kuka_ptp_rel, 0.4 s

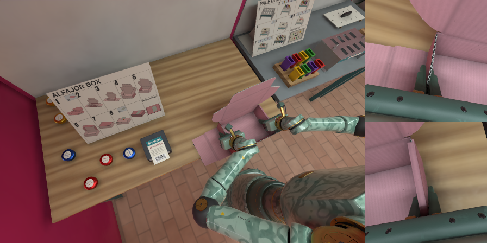R joints 37 22 -69 105 43 -102 99, 432 -67 821, 47 2 -88, 4 -100 1, 10. L joints 40 42 -74 113 36 -86 100, 447 174 824, 57 1 -82, 1 -100 0, 3. Torso joints 369. Base. Camera 312 484 1636, 32 -17 -93, -39 -92 3

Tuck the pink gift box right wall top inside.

R: PTP_REL {A1 -0.14, A2 0.17, A3 -0.11, A4 -0.17, A5 -0.43, A6 0.94, A7 -0.29}
R: GRIP(8.8)
L: GRIP(4.3)
